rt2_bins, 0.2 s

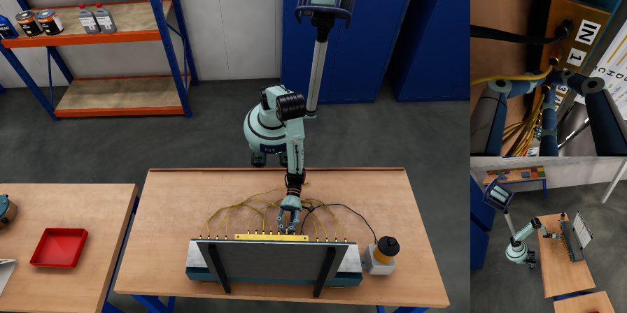R 612 50 61, 95 -20 -25, 19 -31 93, 9, tips 0 -13 146, 10 5 145, -11 7 147. Base. Camera 1204 -18 1310, -62 -11 -78, -6 99 -10

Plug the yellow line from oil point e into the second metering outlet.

0 129 127 128 140 120 133 255 128 128 128 128 128 128 128 128 128 128 128 128
